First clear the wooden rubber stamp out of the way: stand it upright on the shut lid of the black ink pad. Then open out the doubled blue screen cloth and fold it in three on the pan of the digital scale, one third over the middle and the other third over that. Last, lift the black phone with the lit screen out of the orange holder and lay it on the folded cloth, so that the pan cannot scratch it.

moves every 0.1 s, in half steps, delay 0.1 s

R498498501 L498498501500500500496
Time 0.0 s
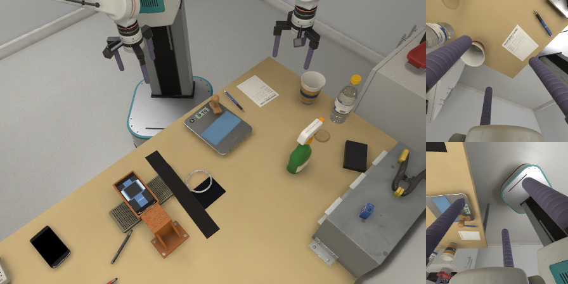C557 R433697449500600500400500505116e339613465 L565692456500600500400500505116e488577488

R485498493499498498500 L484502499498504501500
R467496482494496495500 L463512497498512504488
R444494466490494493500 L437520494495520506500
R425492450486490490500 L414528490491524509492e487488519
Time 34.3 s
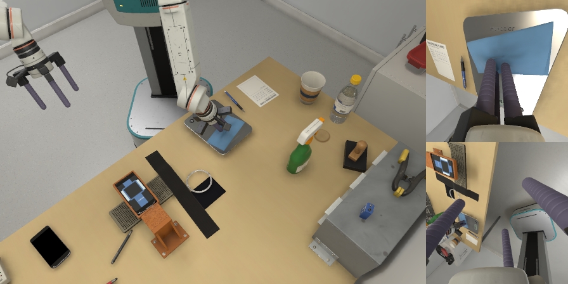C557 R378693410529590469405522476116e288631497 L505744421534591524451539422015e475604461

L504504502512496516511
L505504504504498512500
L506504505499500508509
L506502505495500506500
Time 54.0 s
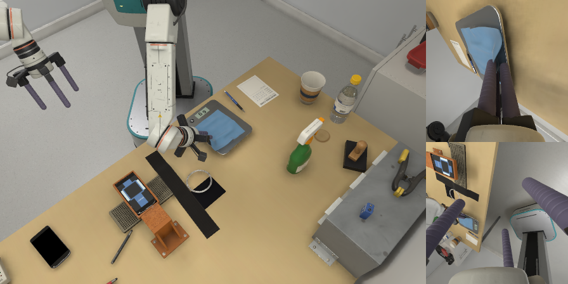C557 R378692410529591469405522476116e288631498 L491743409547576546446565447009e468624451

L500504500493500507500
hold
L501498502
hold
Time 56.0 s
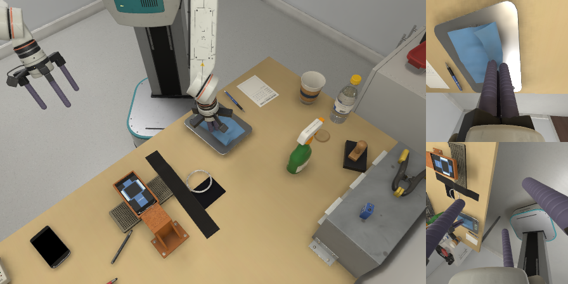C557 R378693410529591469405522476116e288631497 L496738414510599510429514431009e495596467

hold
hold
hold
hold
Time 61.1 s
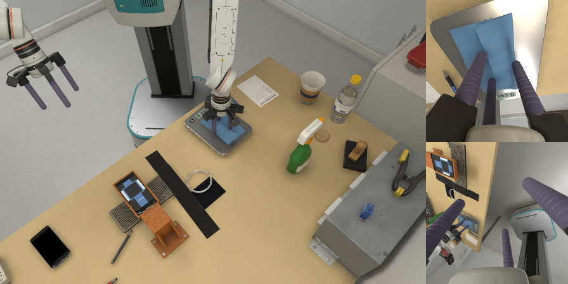C557 R378693410529591469405522476116e288631497 L502745421499600499429498430055e508595471

L513500515500500500500
L520500520
L521500522
L521500522e516500506
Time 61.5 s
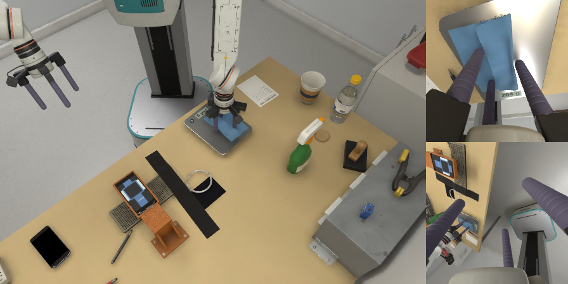C557 R378693410529591469405522476116e288631497 L505745425499600499429498430066e510595472

L520500520e516500506
L512500513e508502501
Le500504497
hold
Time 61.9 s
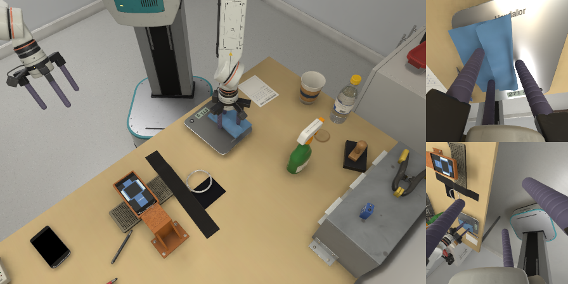C557 R378693410529591469405521476116e288631497 L508745428499600499429498430066e512594474

hold
L501482502
L501466502500498500497
L503468505500490503500
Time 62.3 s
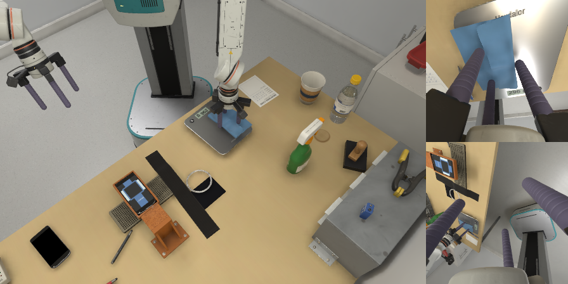C557 R378693410529591469405521476116e288631497 L509743428499600499429498430066e512593475

L506482508499482506495e526494519
L507492510497474510500e534500517
L509496513497470512497
L511496512497468512500
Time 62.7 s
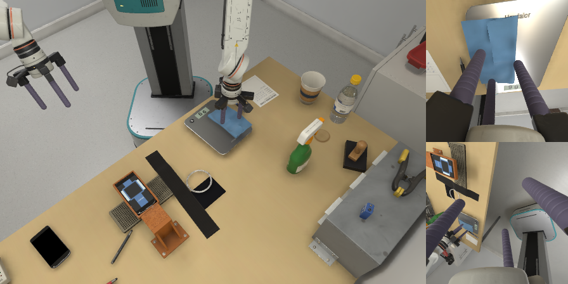C557 R378692410529591469405522476116e288631497 L510739429494600497441494419059e517590480

L511498512498468511496
L509498513497468512500
L509498513497468512497
L512496513497468512500
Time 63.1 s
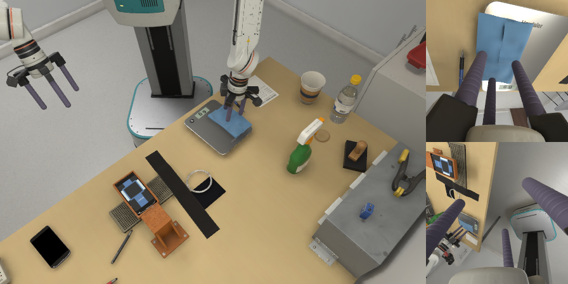C557 R378693410529591469405522476116e288631497 L512739432486599492464487408052e524590485

L511496512497468512497
L511498512498468511500
L510498510498468511497
L511496512497468512500
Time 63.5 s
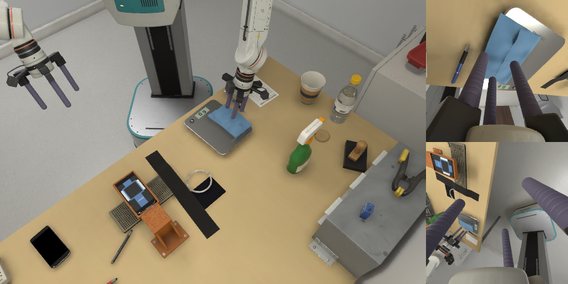C557 R378692410529591469405522476116e288631497 L515739434479597485493483402045e533591492

L511496512497468512497
L511498512497468512500
L510500510497470512500
L510506510493474515500
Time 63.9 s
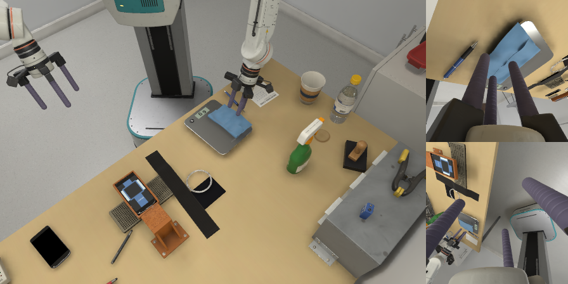C557 R378692410529591469405522476116e288631497 L517738436475594478515481403042e539592497

L510512510490480517500
L509518509486490518500
L506526505483498517497
L501530502487500512500
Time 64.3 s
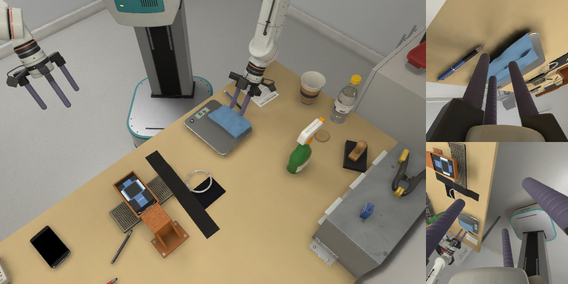C557 R378692410529591469405522476116e288631497 L519743438465587465530475408042e558605511

L497528500495500506497
L494516499498500501500
L496504501
hold
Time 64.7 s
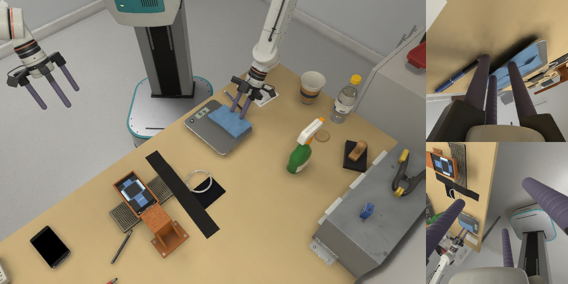C557 R378693410529591469405521476116e288631497 L518747437462585463531474409039e563611512

hold
hold
hold
L495498496
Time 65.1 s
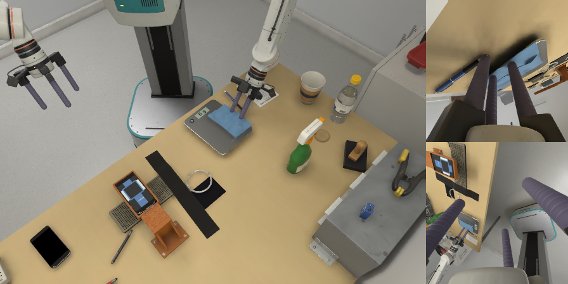C557 R378692410529591469405521476116e288631497 L518747437462585463531473409039e563611512

L490498493
L491492494495500506500
L494486499488500511500
L497488502490500510500e520524532
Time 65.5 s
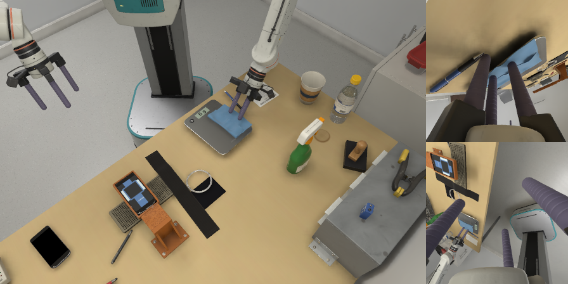C557 R378693410529591469405522476116e288631497 L517746436460583461532472409039e564613513

L496492505494500509500e505506507
L496492501495500506500e499500498
L498490497492500506500e499500498
L500492500492500506500e499498496
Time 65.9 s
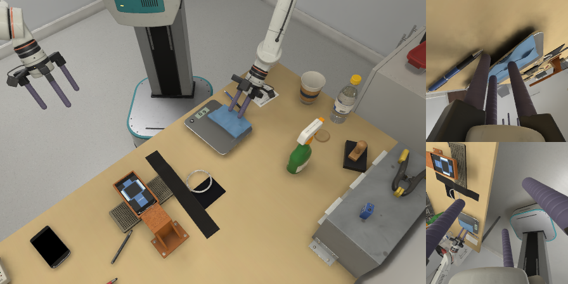C557 R378693410529591469405521476116e288631497 L516745436455578456533469411039e567615518

L500492503495500506500e499498496
L497492502495500506500e499500496
L498490497492500506495e498500494
L495490493490500507500e502508496
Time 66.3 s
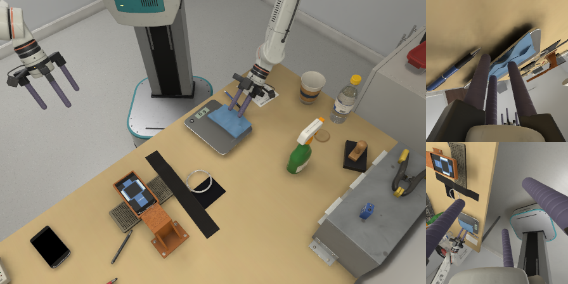C557 R378692410528591469405521476116e288631497 L516743436451573452535466413039e566614517

L491488491490500510490e508516504
L493494493500500500490e490492480
L495502496514500485490e457456440
L496506501517500483490
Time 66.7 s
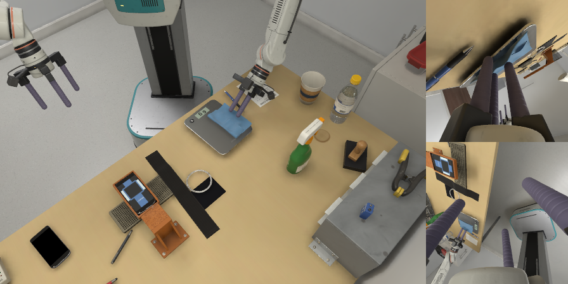C557 R379692410528591469405521476116e288631497 L515742434452574453535466413019e563611512

L497506502514500485490
L500502503509500491492
L501498504503500498495
L501498504500500500495
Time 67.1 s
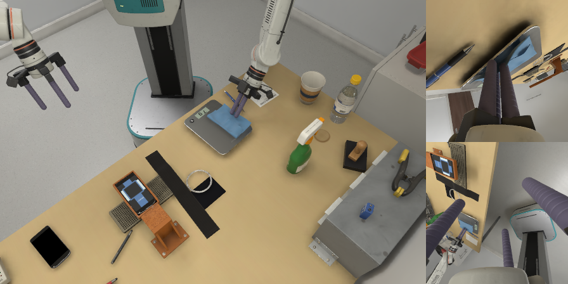C557 R378693410529591469405521476116e288631497 L515743434457580458533470410009e557606506

L500498503500500500495
hold
hold
L497494500502500496500
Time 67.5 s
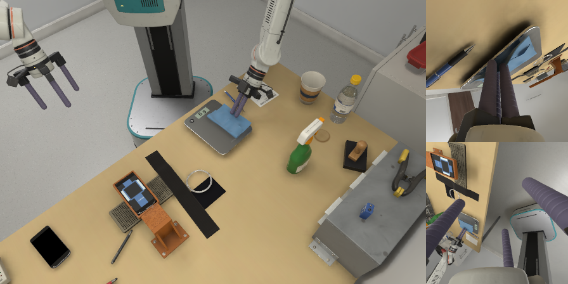C557 R378692410528591469405521476116e288631497 L515743434457580458533470410009e557606506

L495490496507500490500
L492486496514500485500
L490484493517500483500
L490484493517500483500e395448432
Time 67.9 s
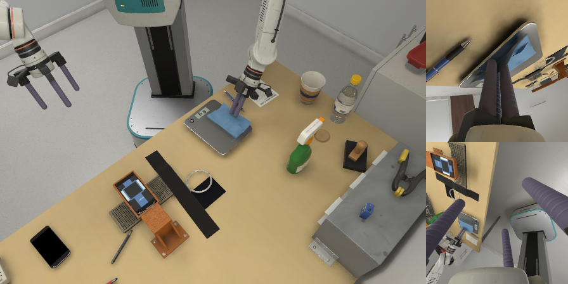C557 R379692410528591469405521476116e288631497 L514741433464586464530475408009e548599499

L490488493516500484500
L492490496516500484500
L492490496517500483500e375474442
L490490493517500483500e374486448
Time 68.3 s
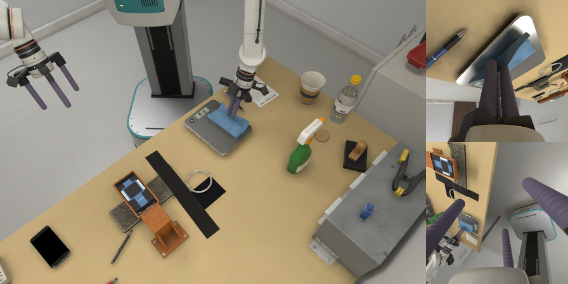C557 R378693410528591469405521476116e288631497 L512739431478595477528484405009e517588483

L489494491517500483500e372496452
L490496493516500484500e388506460
L493496493512500486500
L496496498507500493500
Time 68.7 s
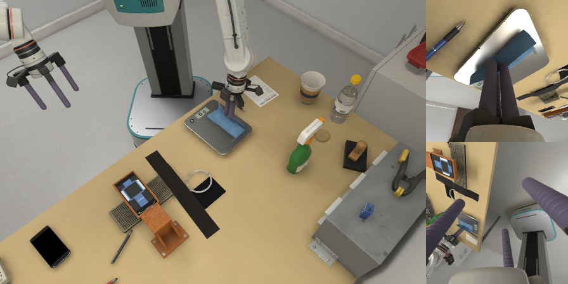C557 R378693410529591469405521476116e288631497 L509738429489599489526492404009e493588475

hold
hold
L503500500
hold
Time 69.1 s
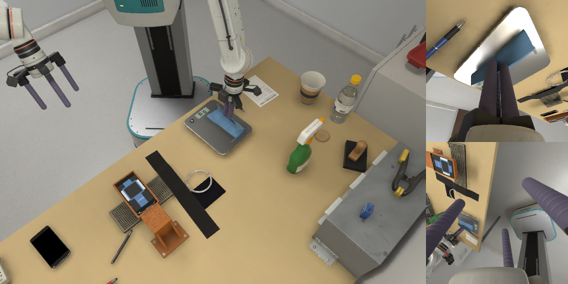C557 R378692410529591469405521476116e288631497 L509738429490599490526493404009e491588474

hold
hold
hold
L495500496507500495500
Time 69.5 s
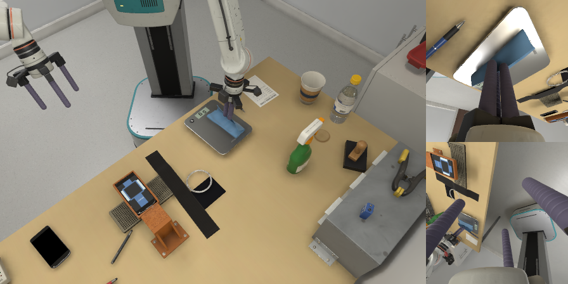C557 R378693410529591469405522476116e288631497 L509738428490599490526493404009e491588474

L489504491510500490500
L485510489512500486500
L486514488511500487500
L487518489507500493500
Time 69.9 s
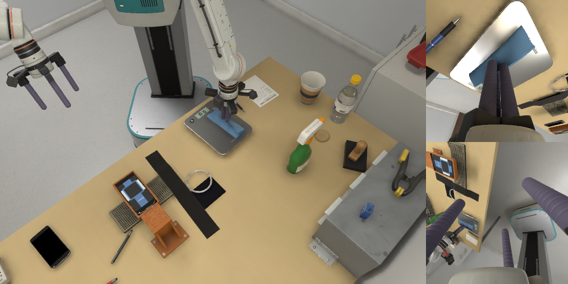C557 R378693410529591469405522476116e288631497 L506740426499600499526499403009e474594469

L493518493503500498500
L498512497
hold
hold
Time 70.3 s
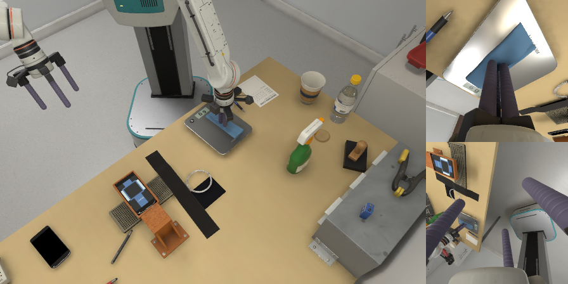C557 R378693410529591469405521476116e288631497 L505743424500600500526500403009e472597467

L500498503
hold
L500498500498500501516
L497498495497500502500
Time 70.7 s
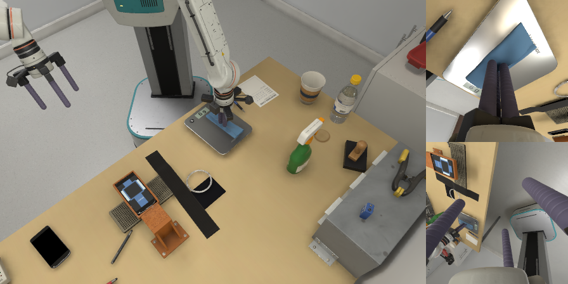C557 R378693410529591469405522476116e288631497 L505743424500600500526500403009e472597467

L493498493496500505537
L491496491495500506500
L493490493497500502522
L495478496502500496500
